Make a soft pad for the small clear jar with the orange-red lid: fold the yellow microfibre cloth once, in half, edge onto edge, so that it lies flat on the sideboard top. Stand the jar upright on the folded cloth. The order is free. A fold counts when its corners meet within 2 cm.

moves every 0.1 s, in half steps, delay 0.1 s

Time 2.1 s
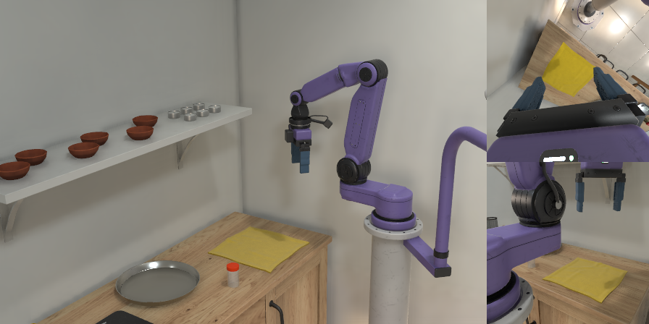C518 R539655702500600500516499401094e585573660

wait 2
R498500500
R494502501500498500500
R488504501500496500500e486498499
R484504502500494500500
R480506500500494500500e476498500
R478510500500492500500e470498499
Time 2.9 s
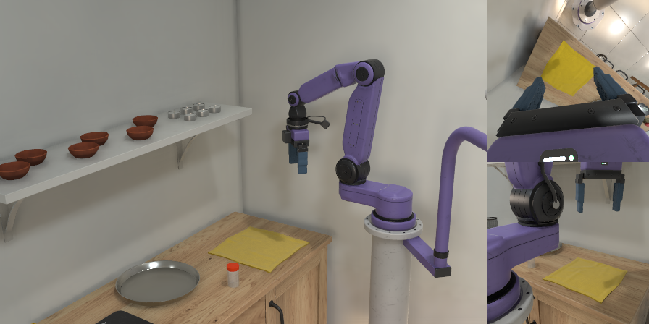C518 R536655703501600499520499402094e580572660

R476510500500490500500e468498499
R472512499500490500500e466498499
R470514499500488500500e462498500
R470516499500488500500e462500500
R470518499500486500500e460500500
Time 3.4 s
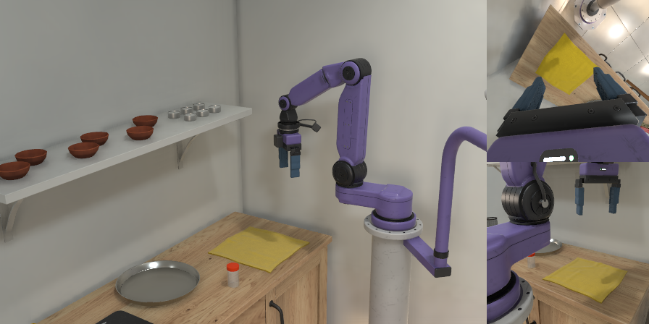C518 R528659702501600499530499404094e570572661

R470522497500486500500e460502500
R470524497502486502500e460504500
R471526495500484500500e460506498
R473528495500482500500e460508498
R475532494500482500500e464510497
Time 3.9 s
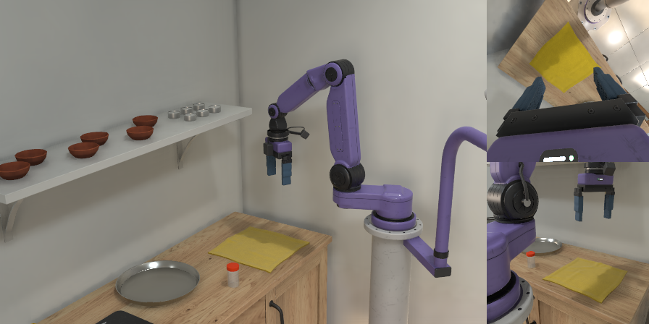C518 R520666701501600499543499410094e558573661

R479534492500484500500e466512499
R483536492500484500500e470514497
R485536491502482502500
R489538491502482502500e478516498
R495540492500484500500e478522496
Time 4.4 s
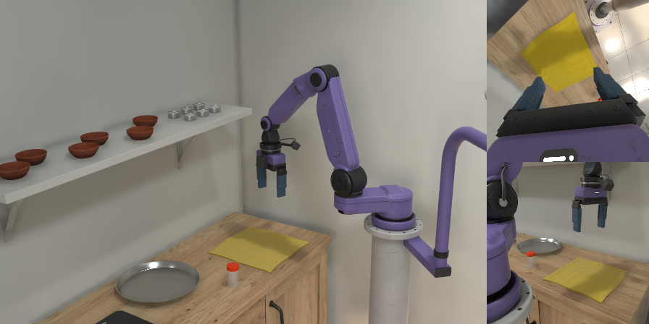C518 R515676699500600500558500418094e550577661

R499540492500484500500
R499540492500484500500e486522499
R503540492500484500500
R507538491500486500500e492524499
R507536493500486500500
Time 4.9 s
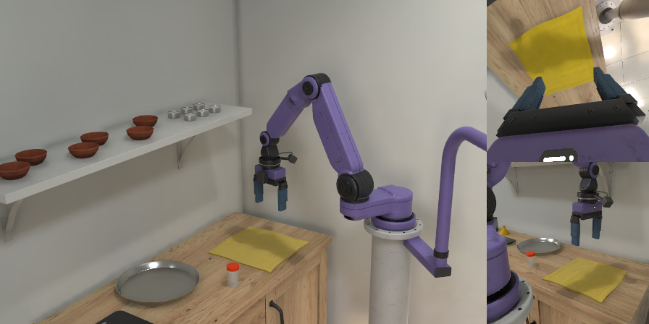C518 R515687697500600500570499428094e546583661

R509536493502486500500e498524500
R512534495502488500500
R510532495500490500500e502522500
R512528495500492500500
R512524497500492500500e504518500
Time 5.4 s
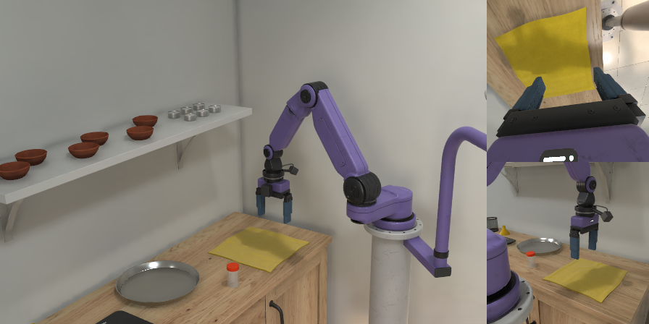C518 R518696696501600500577499436094e546588662

R510520497500492500500
R508518497500494500500
R506514497500496500500e502510500
R504508500
hold
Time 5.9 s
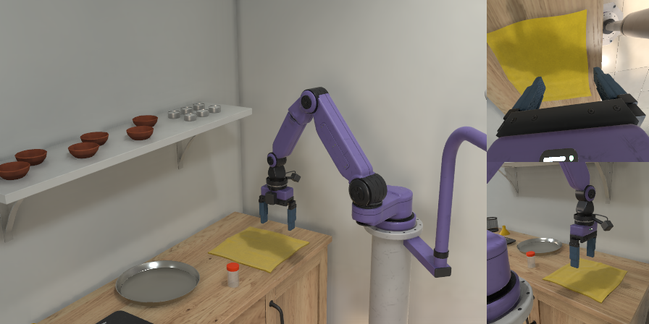C518 R520702695501600500581499442094e546592662

hold
hold
R492504505500500500492
R481508510500500500484
R467512517
R456514524500500500476
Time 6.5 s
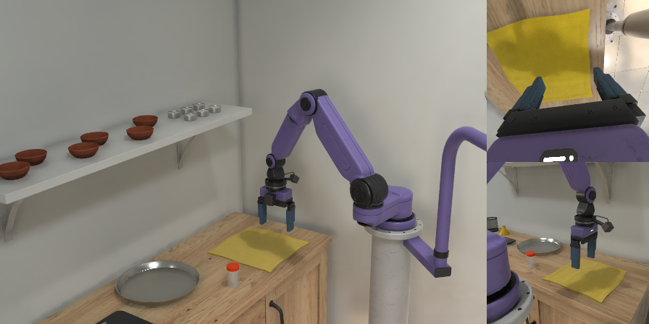C518 R518703696501600500581499442094e545593663

R447518531
R443520534500500500492
R441526536
R439530536502500502492
R441528532
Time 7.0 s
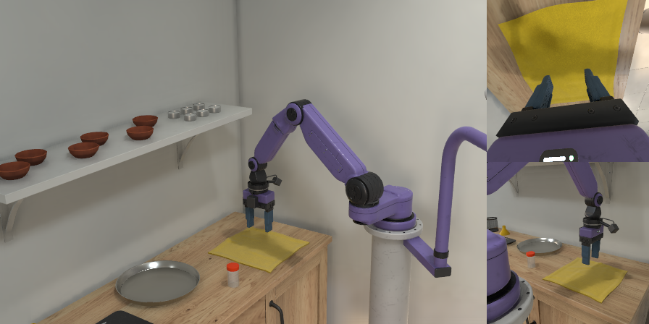C518 R504708704501600499581499442062e535603670

R445526529500500500492
R454524526
R464524522
R469524517
R475524512e487534507
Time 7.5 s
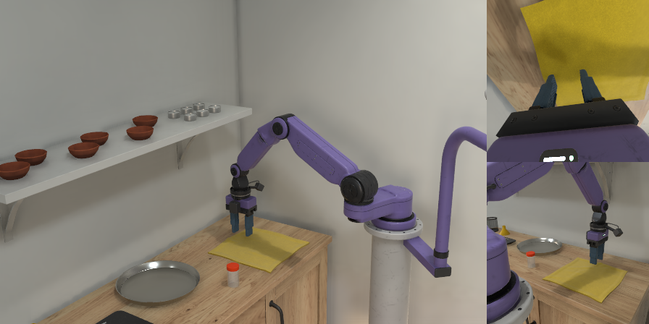C518 R489717713501600500581499442046e524616678

R483520510
R488516505
R494510505
R496508500
hold
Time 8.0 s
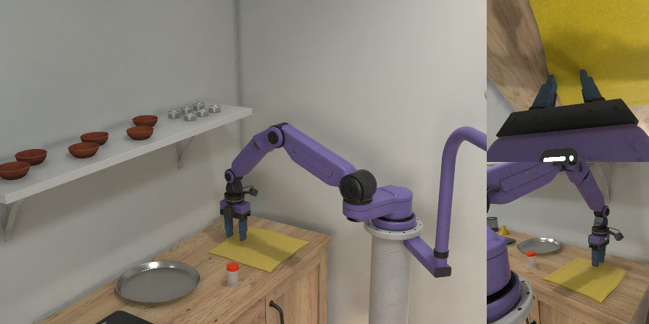C518 R485721715501600500581499442046e522621679

hold
hold
R500502500
R498504502
R496504502
R496504502
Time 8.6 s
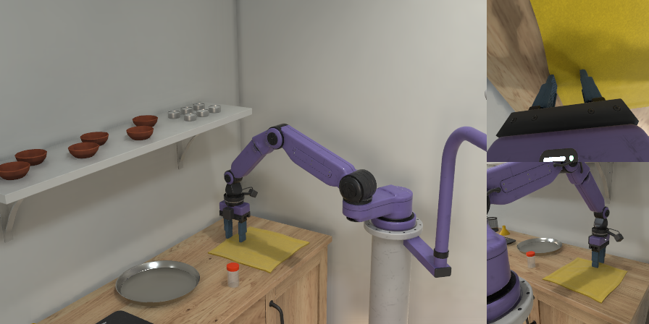C518 R485722715501600500581499442046e522622679

R498506502
R500508500
R500508500
R500506500
R500506500
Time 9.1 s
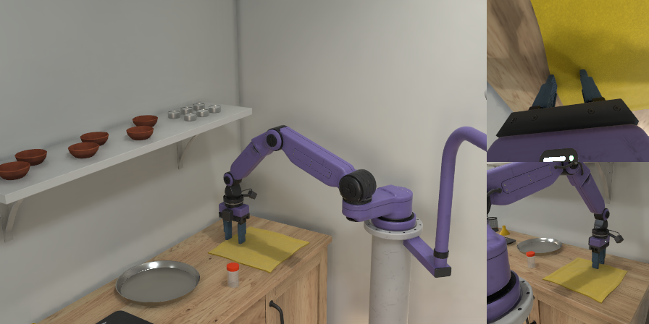C518 R485724715501600500581499442046e521623680

R500500500
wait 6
R500504500
hold
R500504500
R500506500
hold
hold
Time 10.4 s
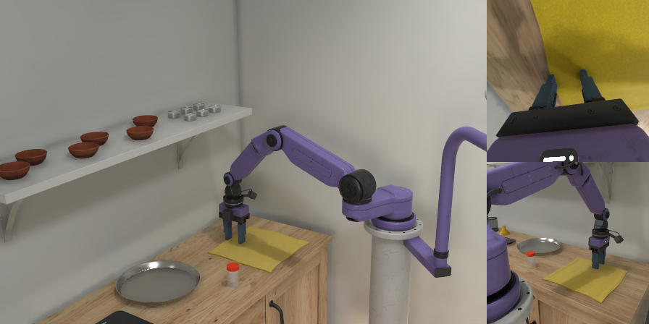C518 R485724715501600500581499442046e521623680

hold
R500506500500500500496
hold
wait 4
R500504500500500500496
hold
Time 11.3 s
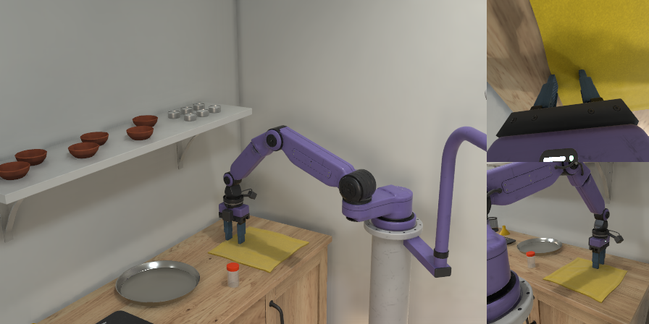C518 R484724715501600500581499442042e521623680

R500506498500500500495
hold
R500506498500500500496
hold
R500506500500500500496
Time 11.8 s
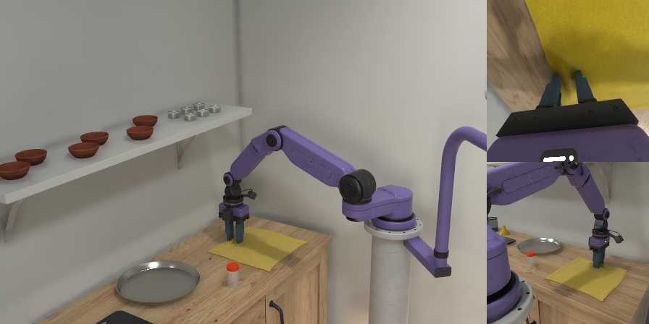C518 R484724715501600500581499442030e521623680

hold
R500506498500500500496
hold
R502506498500500500496
hold
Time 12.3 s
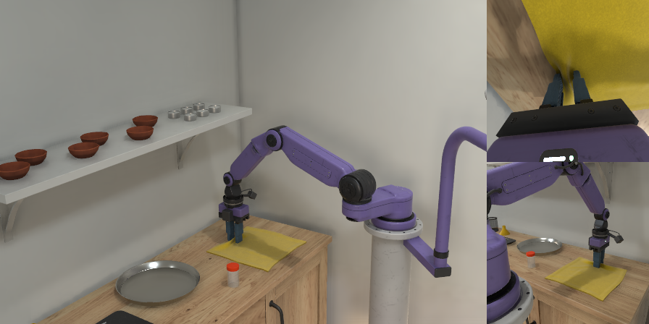C518 R484724715501600500581499442019e521623680

R500506500500500500496
hold
R500506500500500500495
hold
R502506500500500500497
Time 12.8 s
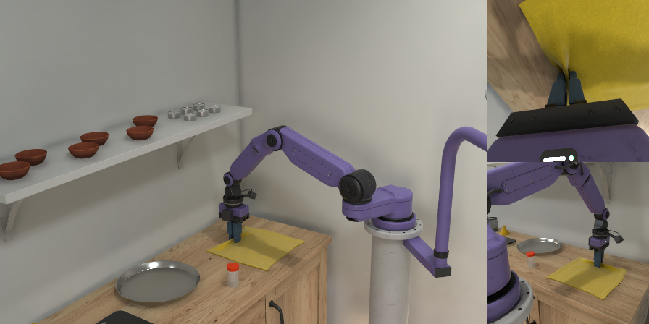C518 R484724715501600500581499442011e521623680

hold
R500506498500500500497
hold
hold
hold
hold
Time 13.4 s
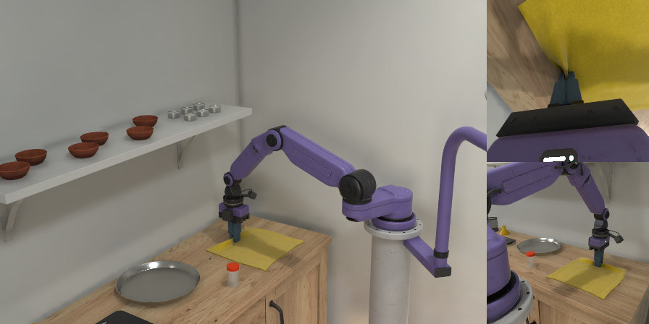C518 R484724715501600500581500442005e521623680

R500506500500500500490
hold
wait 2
Re495494509
Re489486515
Re490484517
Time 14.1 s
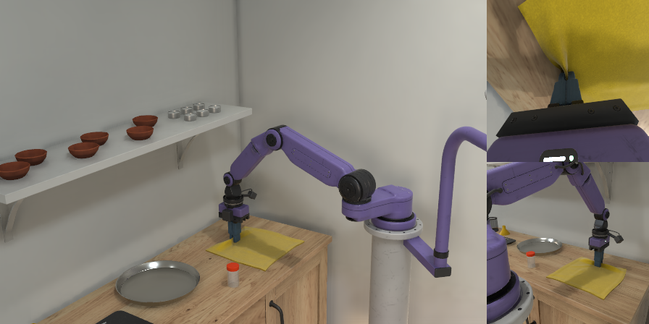C518 R484724715501600500581500442005e520621681

Re490484517
Re490486517
Re492488517
Re492488517
Re492490517
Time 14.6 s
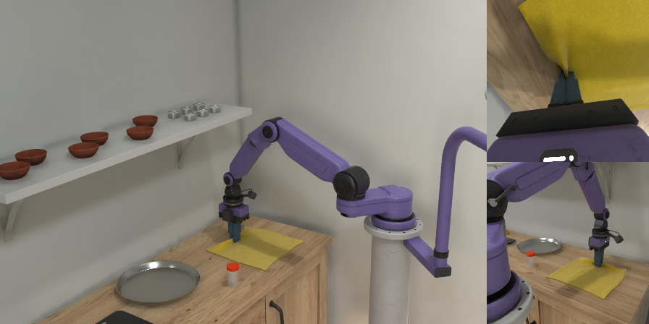C518 R484724715501600500581500442005e518617685

Re492490517
hold
Re494492517
hold
Re494494517
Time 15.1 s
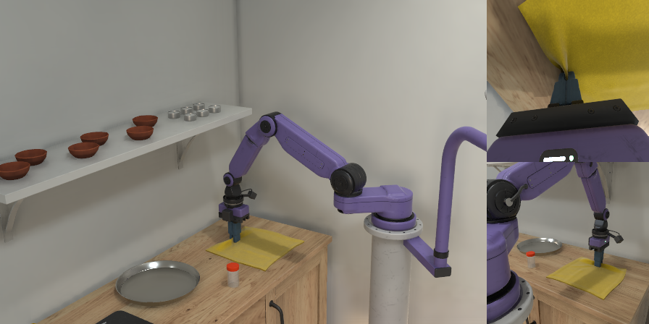C518 R484724715501600500581500441005e516614689

hold
Re496494516
hold
Re498496516
hold
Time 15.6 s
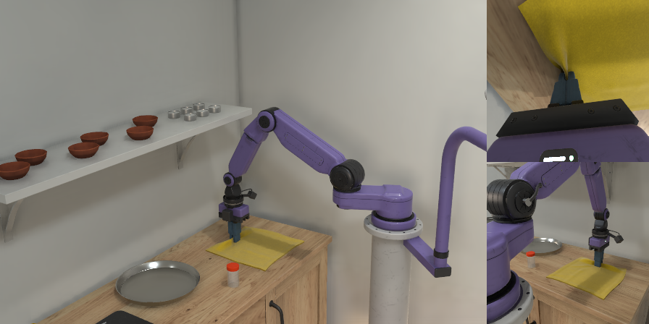C518 R484724715501600500581500442005e516611693

Re499500514
hold
Re501500514
hold
R502502498500498504500
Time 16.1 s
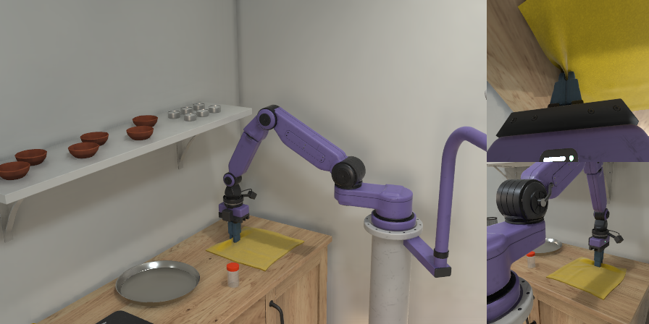C518 R484724715501600500581500442005e516611696

R502496498505498510500
R504492498509500513500
R504490498511500515500
R504490498511500515500
R504490498511500515500
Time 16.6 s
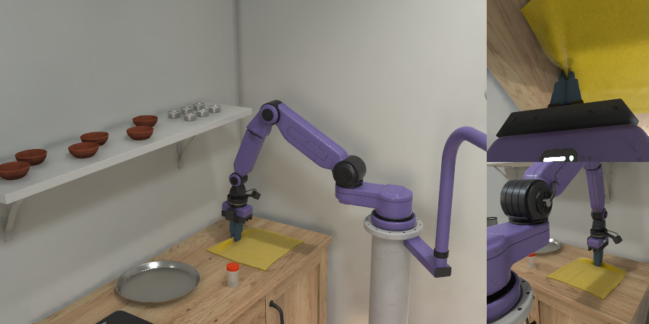C518 R485722715490599507581512443005e518605694

R504492498509500515500
R504494498509500513500
R506496497507500509500
R504494496507500509500
R504494496507500509500
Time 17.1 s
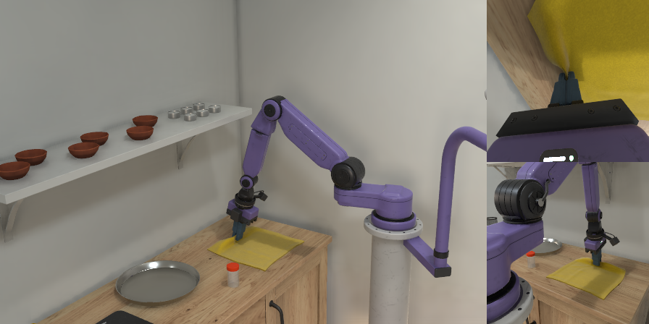C518 R486720714478596516579527444005e520603690

R505494493507500509500e513500471
R508494495507500509500
R510494495509500511500
R510492495511500515500
R511492493511500515500
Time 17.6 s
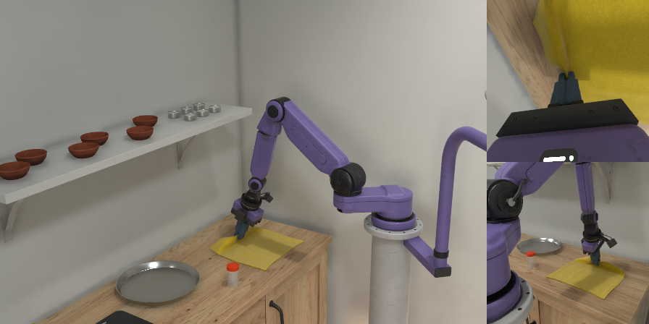C518 R488719712469592522575539447005e524603683

R513494493511500515500
R515494492511500515500
R515494491509500515500
R515494489510500517500
R515494489512500517500
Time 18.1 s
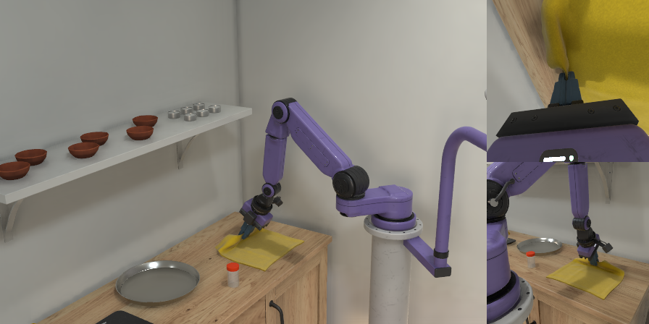C518 R492717709456584532568555452005e527603682

R515496491511500515500e512512499
R515496491509500515500
R517496488511500515500
R517496488511500515500
R517498488510500517500
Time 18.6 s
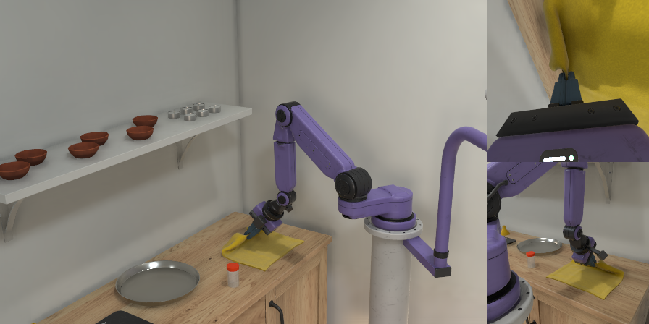C518 R496715707445574539560568458005e529606683

R517498488509500515500
R509498493507500509500
hold
R500500500
hold
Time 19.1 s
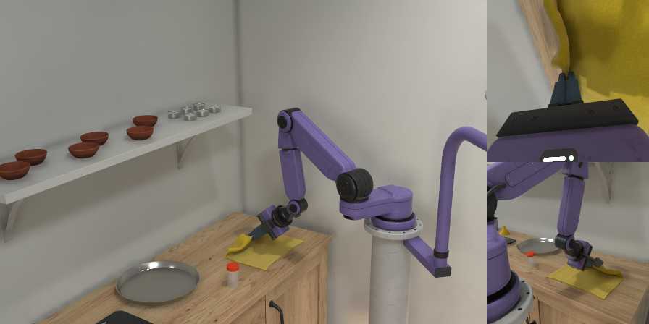C518 R499715704438565544553576463005e531611686

hold
hold
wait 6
R502500500
R506500497502500502500
R509500493502500504500
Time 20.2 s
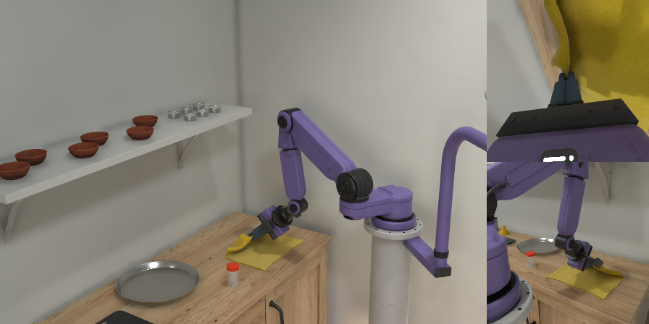C518 R500715704438565544553576463005e531611686

R511500491502500504500
R517502488502500504500
R519502486505500506500
R521502486505500506500
R523504486503500506500e515520509
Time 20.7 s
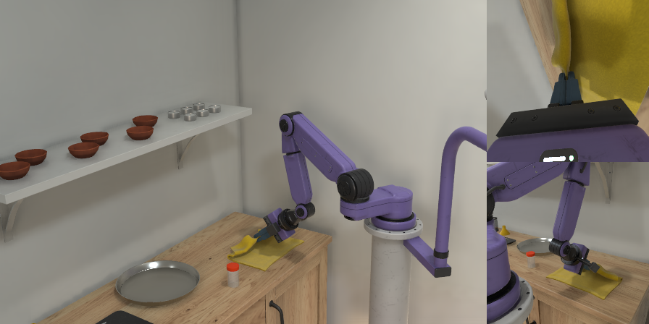C518 R505715701435560546549580465005e533616688

R523504484503500506500e522518502
R525504484502500504500e524516496
R525504484502500502500e524512494
R525506484e522512494
R521506484
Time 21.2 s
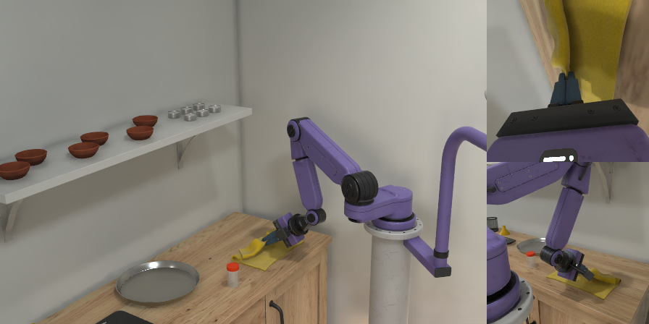C518 R512717696434558547547582466005e539620688

R519506486e516510498
R517506488
R513506491
R509504493
R506502495
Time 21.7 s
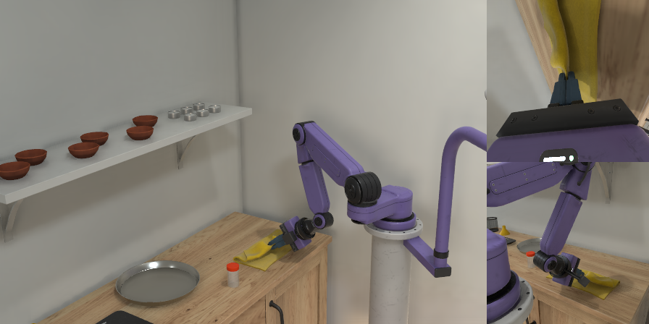C518 R515718693434558547547582466005e542622688

hold
hold
hold
R500500500
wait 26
R498498502500500500514
R496496502500500500518e503490488
R496494502
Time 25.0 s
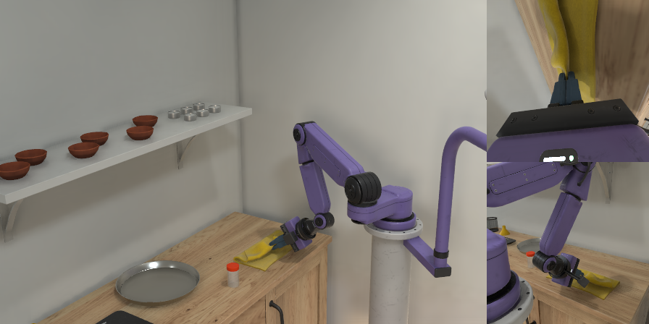C518 R516718693434558547547581466005e543622687

R496492502500500502527
R498494502
R498494502500500500508
R496494500
R496496500e501492486
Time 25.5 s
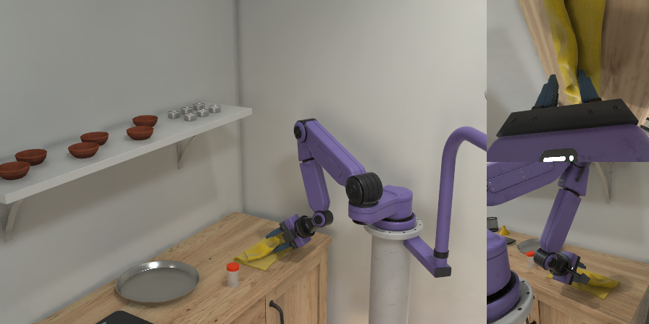C518 R515716694433558547547582466040e543619686

hold
hold
hold
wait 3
R502498500497500494512
R504498498495502488518e498470480
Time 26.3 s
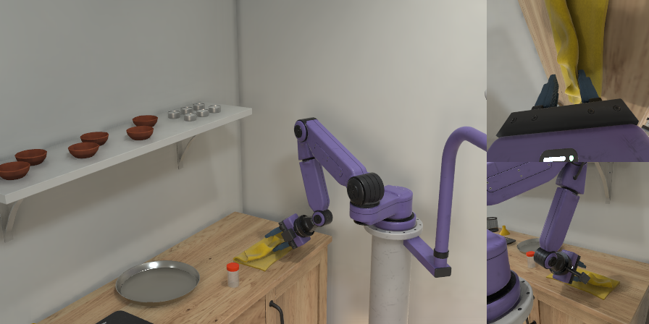C518 R515716693434559547548580466040e543617684

R504498498493502487500
R502498498493500487524e500466474
R504500496492500485500
R504500496491502485506e499468472
R504500496489504487500e501468468
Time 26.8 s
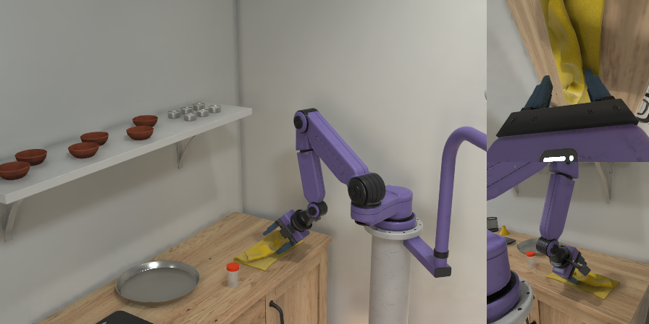C518 R516715693443570543558571460069e542610679

R501500494487506487506
R499498492485508487500e497472470
R499498492485510487504
R499500490483510488500
R499502490481512486500
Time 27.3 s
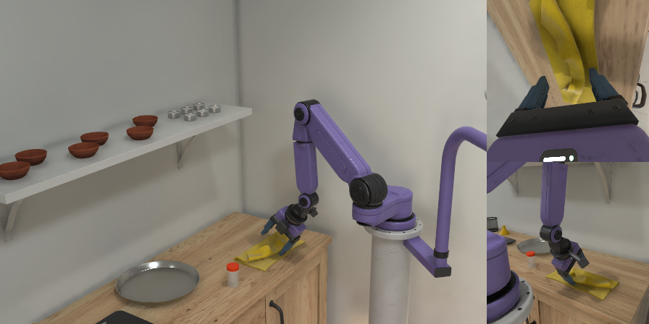C518 R516715690456583535562556445078e542601670

R497502488478514484500
R495502486478516484500
R493502487478516484500
R493502489478516484505
R491504489478518484500
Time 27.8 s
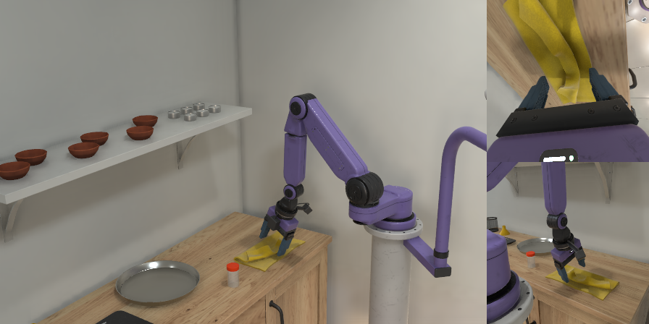C518 R514716687475594521559532426078e538596666

R489506489481520486500
R489506489483520486500
R491506491483518486496
R493506495487514489500
R495508494489510491500
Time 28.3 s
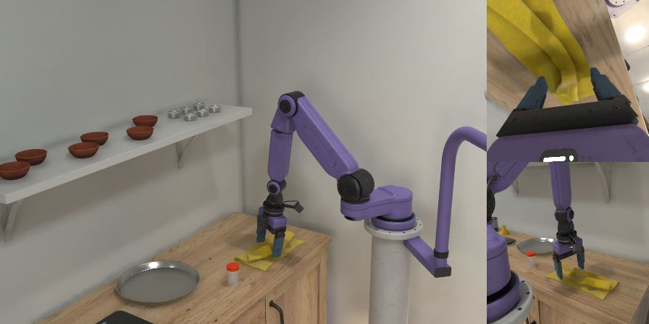C518 R511717684490599508548512413083e529595670

R493508495491508491507
R498508496491508491500
R500508498491506491500
R502510500493504493500
R498508498495504494500
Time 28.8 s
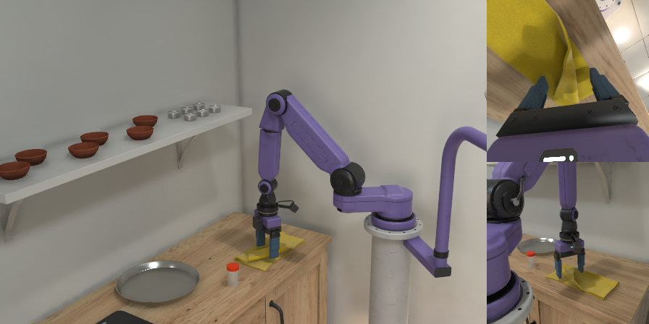C518 R511719684499600501542501409080e522596677

hold
Re495500509
hold
hold
hold
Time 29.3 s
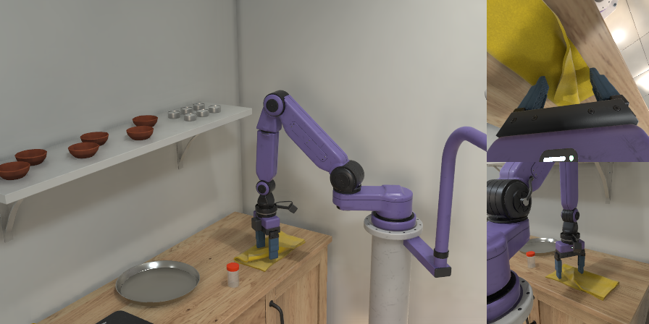C518 R511720684500600500541500409080e520596678

R503502494
R505504489
R505504487
R507504487
R507504487
R505502485
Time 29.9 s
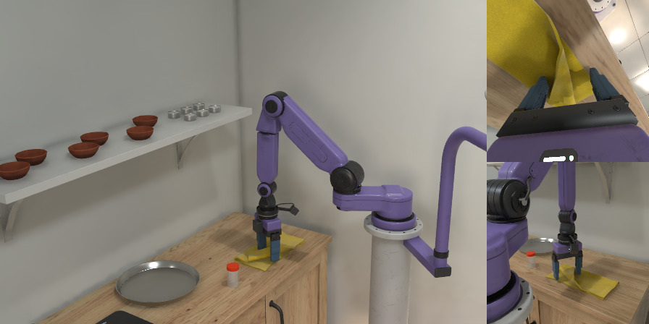C518 R512721681500600500541500409080e520597677

R504502484
R504502484
R504500484
R504500482e506500479
R502500482
